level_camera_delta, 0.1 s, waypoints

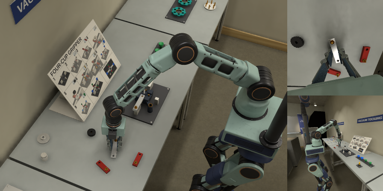R -79 1402 899, 0 100 0, 100 0 -9, 21. Base. Camera 1424, 3 76 65, 100 -4 0

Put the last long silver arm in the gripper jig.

R500492500500502500479 B500499499
